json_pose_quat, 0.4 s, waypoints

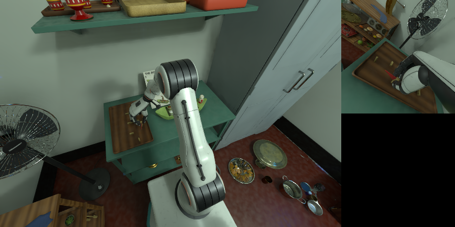R 596 139 60, 0 0 -100, -1 100 0, 8, tips 22 51 177, 34 79 178, 9 81 179, -14 58 82, -31 58 74. Base. Camera 15 130 788, 61 -23 -76, -35 -94 0
{"arm": {"position": [0.596, 0.139, 0.060], "rotation": [0.001, 0.003, -1.000, 0.001], "gripper": 0.008, "thumb": [0.022, 0.051, 0.177], "index": [0.034, 0.079, 0.178], "middle": [0.009, 0.081, 0.179], "ring": [-0.014, 0.058, 0.082], "little": [-0.031, 0.058, 0.074]}, "base": [0.000, 0.000, 0.000]}

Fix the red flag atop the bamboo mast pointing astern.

{"arm": {"position": [0.598, 0.121, 0.118], "rotation": [0.000, -0.051, -0.999, 0.001], "gripper": 0.000, "thumb": [0.022, 0.057, 0.175], "index": [0.033, 0.077, 0.177], "middle": [0.008, 0.077, 0.176], "ring": [-0.014, 0.060, 0.081], "little": [-0.031, 0.059, 0.074]}}
